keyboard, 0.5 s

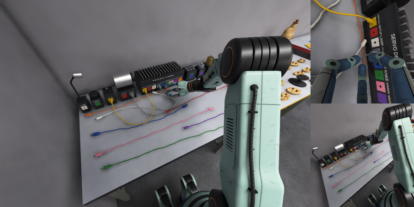R 83 531 583, -74 54 39, 16 -42 89, 17, tips 0 -14 147, 20 11 147, -12 7 146. Base. Camera 593, 0 75 67, 100 0 0

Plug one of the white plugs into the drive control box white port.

> a18 f2 w3 k1 e2 l2
